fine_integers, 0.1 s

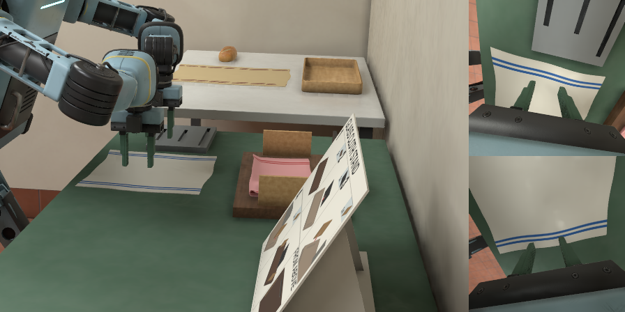R 355 -76 61, 0 0 -100, 100 -2 0, 46. L 361 155 67, 0 0 -100, 100 -2 0, 46. Base. Camera 702 -1733 579, -7 96 -29, 100 9 3
35508,-7636,6063,22417,22000,-39,4642,36137,15454,6652,22456,21947,-58,4558,0,0,0

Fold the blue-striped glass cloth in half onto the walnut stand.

35793,-7757,4963,22474,22057,-91,4642,36308,15599,5352,22459,21948,-57,4558,-11,-15,0
